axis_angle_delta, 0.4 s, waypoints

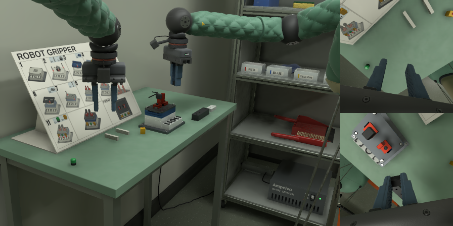R 683 151 943, 0 0 -100, 100 -8 0, 16. L 580 482 932, 0 0 -100, -49 -87 0, 35. Base. Camera -242 906 1224, 74 -59 -32, -61 -79 4

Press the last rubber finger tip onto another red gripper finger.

right position: -1.0 5.8 0.0; rotation: 0.01 0.00 1.00 25.8; gripper: 0.0
left position: 0.0 0.0 0.0
base: 0.0 0.0 0.0
